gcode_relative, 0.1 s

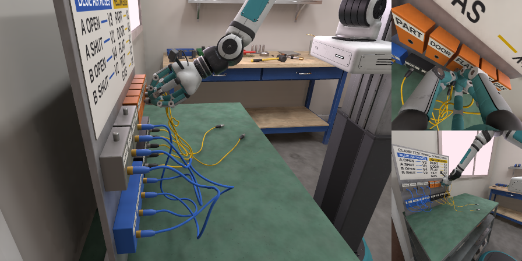R 765 307 280, 86 8 -51, -7 -96 -28, 2, tips 0 -7 142, 8 -2 143, 3 6 142, -4 13 144, -11 -9 144. Base. Camera 638 1001 520, 1 -90 -45, -100 -1 1

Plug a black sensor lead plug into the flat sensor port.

G91 G1 X1.2 Y-0.5 Z0.9 A0.0 B0.0 C0.0 S14.2
